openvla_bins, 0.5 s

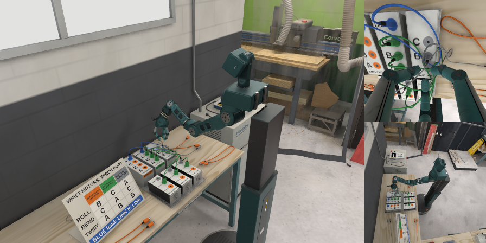R -140 114 1960, 0 94 35, 95 -11 29, 26, tips 0 -21 153, 19 11 152, -18 11 153. Base. Camera 1252, -2 -88 -48

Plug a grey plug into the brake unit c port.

128 137 133 130 127 129 45 128 128 128 128 128 128 128 128 128 128 128 128
